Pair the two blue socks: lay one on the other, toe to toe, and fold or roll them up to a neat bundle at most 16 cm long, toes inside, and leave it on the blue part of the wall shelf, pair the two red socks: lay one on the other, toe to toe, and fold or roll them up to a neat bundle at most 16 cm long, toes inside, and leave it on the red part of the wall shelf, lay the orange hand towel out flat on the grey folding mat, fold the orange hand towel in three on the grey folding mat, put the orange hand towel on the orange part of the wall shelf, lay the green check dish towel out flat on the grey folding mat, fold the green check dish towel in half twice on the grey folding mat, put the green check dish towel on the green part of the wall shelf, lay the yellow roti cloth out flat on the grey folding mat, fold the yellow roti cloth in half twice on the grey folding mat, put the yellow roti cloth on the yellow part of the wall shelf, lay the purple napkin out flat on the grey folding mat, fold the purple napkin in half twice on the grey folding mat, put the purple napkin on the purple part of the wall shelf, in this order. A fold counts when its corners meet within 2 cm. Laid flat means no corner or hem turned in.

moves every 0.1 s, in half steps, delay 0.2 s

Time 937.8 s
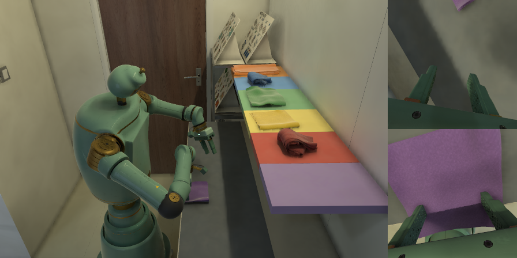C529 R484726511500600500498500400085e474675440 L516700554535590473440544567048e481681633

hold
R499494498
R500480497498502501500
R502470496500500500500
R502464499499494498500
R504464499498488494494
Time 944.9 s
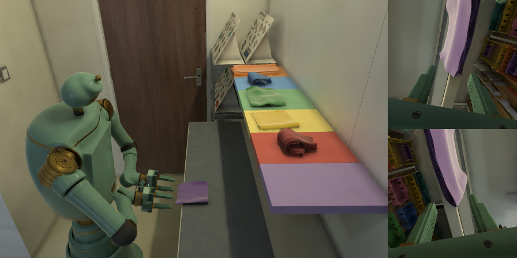C529 R467725496598517502517402500050e432695429 L468725526598518495482598500050e399716599

hold
R514502499 L510502500
R526504499 L522504499
R529504499 L529504499
R526504499e516482506 L529502499
R520502500 L523500498
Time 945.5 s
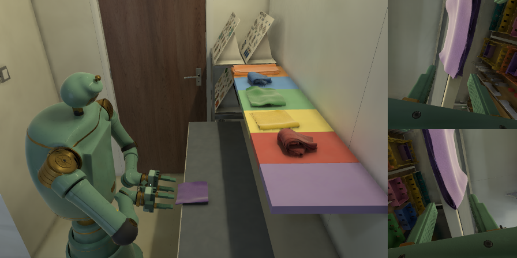C529 R471726496598517502517402500050e434693429 L472725526598518495482598500050e401716598

R517500500500500500494 L517500500500500500494
R516498498 L516500501
R514498499 L516500501
R509498499 L510500500
hold
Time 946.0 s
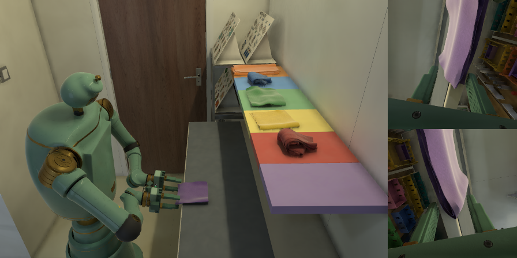C529 R477726496598517501517402499044e437690430 L478726526598518495482598500044e404715598

hold
R498500501500500500493 L497498500500500500493
hold
R498498501 L500498500
hold
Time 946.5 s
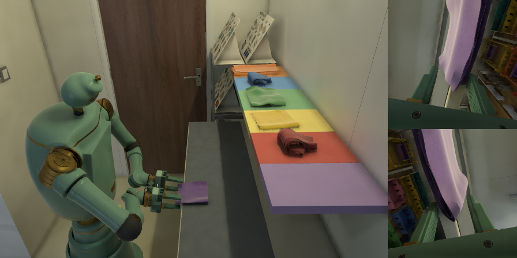C529 R478726496598517501517402500037e437690430 L478726526598518495482598500037e404715597

hold
R500500500500500500494 L500500500500500500494
R500498500
L500498500
hold
